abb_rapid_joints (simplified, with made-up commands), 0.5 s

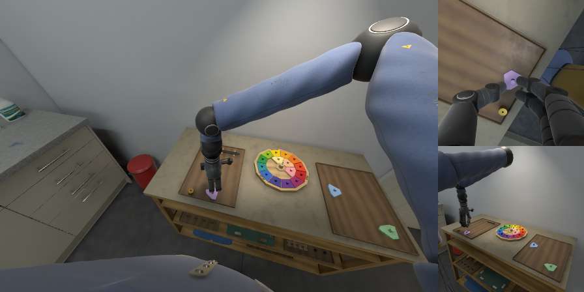R joints 105 -2 -110 120 -66 3 0, 471 183 95, 0 -1 -100, -87 -50 0, 17, tips 0 -20 177, 15 19 178, -15 19 179. Torso joints 713. Base. Camera 133 28 712, 67 25 -70, 35 -94 0
MoveAbsJ [105.0,-2.5,-109.7,119.6,-65.6,3.5,0.3], v10, fine, tool0;
g_MoveTo 17.0;
Set_thumb [0.0,-20.3,176.6];
Set_index [15.2,19.3,178.0];
Set_middle [-15.2,19.1,178.5];
Set_torso [712.8];
Set_base [0.0,0.0,0.0];

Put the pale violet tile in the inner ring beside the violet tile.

MoveAbsJ [102.3,-3.9,-111.5,118.2,-64.8,0.6,0.0], v80, fine, tool0;
g_MoveTo 17.1;
Set_thumb [0.0,-20.3,176.7];
Set_index [15.2,19.2,178.0];
Set_middle [-15.2,19.1,178.6];
